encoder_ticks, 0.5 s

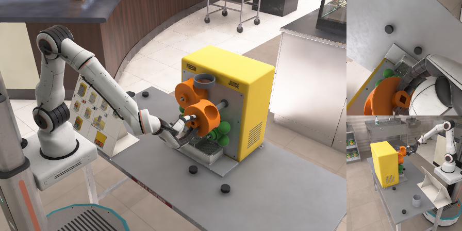R joints 74 12 119 50 66 44, 437 -452 297, 100 0 0, 0 1 -100, 34, tips 21 35 176, 34 89 178, 9 92 177, -14 60 80, -31 60 73. Torso joints 505. Base. Camera -469 -1208 1135, 60 57 -56, 69 -73 -1
2895,2184,3400,2613,2804,2545,34,21,35,176,34,89,178,9,92,177,-14,60,80,-31,60,73,505,0,0,2048

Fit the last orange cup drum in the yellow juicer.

2844,2209,3372,2652,2767,2575,19,25,74,163,30,69,171,8,72,169,-14,61,80,-31,60,72,505,0,0,2048
